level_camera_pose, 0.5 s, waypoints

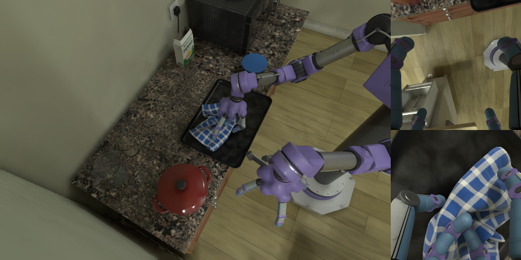R 86 1096 602, -18 96 -21, -77 -1 64, 25, tips 0 -40 179, 109 0 179, 4 4 175, 21 0 142. L 204 881 225, 0 100 0, -8 0 100, 195, tips 0 110 179, 110 0 179, 0 -110 179, -110 0 179. Camera 2029, -6 88 47, 100 6 0
R522774401482596479423499564025t500500500i500500500m500500500r500500500 L551720306500600500492500600195t500500500i500500500m500500500r500500500

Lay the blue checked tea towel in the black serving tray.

R520776402496595469425518563032t500499499m495505503r500500501
